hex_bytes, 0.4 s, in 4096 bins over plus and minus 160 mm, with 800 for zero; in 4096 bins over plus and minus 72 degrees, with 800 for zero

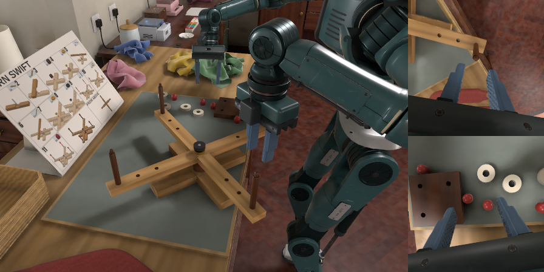R 11 536 1054, -3 92 -38, -100 0 8, 61. L 105 394 491, -1 100 0, 55 0 -83, 34. Base. Camera 645, 0 59 80, 100 0 0

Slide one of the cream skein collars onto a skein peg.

9D0949AFC84E8B4766730800800800800800800B1D800800800
